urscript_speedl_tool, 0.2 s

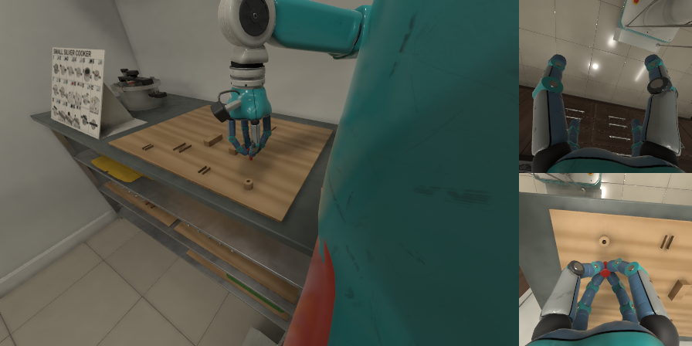R -20 191 331, 0 100 0, -34 1 94, 10, tips 0 -12 123, 12 0 123, 0 12 123, -12 0 123. L -345 151 -231, 0 100 0, 87 0 50, 126, tips 0 73 123, 73 0 123, 0 -73 123, -73 0 123. Base. Head -60 38. Camera 297, 0 62 79, 100 0 0

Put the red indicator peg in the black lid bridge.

speedl(in_tool([-0.034, 0.031, -0.059, -0.01, 0.00, -0.04]), a=5) # right
rq_move(255) # right
set_thumb([0.000, 0.000, 0.000]) # right
set_index([0.000, 0.000, 0.000]) # right
set_middle([0.000, 0.000, 0.000]) # right
set_ring([0.000, 0.000, 0.000]) # right
speedl(in_tool([0.000, 0.000, 0.000, 0.00, 0.00, 0.00]), a=5) # left
rq_move(0) # left
set_thumb([0.000, 0.000, 0.000]) # left
set_index([0.000, 0.000, 0.000]) # left
set_middle([0.000, 0.000, 0.000]) # left
set_ring([0.000, 0.000, 0.000]) # left
set_base([0.000, 0.000, 0.00])
set_head([0.00, 0.00])
